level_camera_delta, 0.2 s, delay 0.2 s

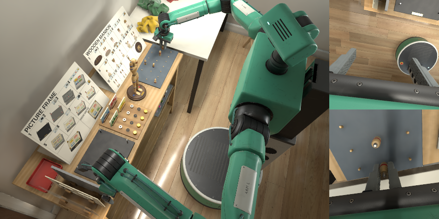R 39 1216 1176, 0 100 0, -91 0 41, 15. L -123 886 213, 0 100 0, 36 0 93, 110. Base. Camera 1252, 3 86 50, 100 -4 0

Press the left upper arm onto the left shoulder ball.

R479433452500500499485 L500500500500500500500 B500500500
